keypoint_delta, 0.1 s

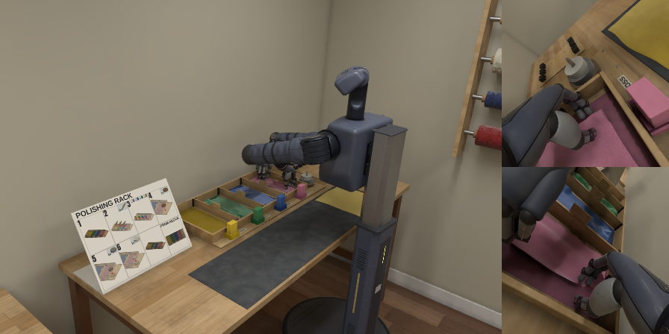R 115 983 2272, 0 100 0, -63 0 -77, 24, tips 15 28 125, 24 66 126, 6 67 126, -10 41 66, -22 40 59. L 237 982 2160, 0 100 0, -63 1 -77, 23, tips 15 -28 125, 24 -65 125, 6 -66 125, -10 -40 66, -22 -39 59. Base. Camera 1009, 1 38 93, 100 -4 0

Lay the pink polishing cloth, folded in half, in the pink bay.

R500499500503499503498499496t500500500i500500500m500500500r500500500l501500501 L500499500503499504497499497t500500500i500500500m500499500r500500499l501500500
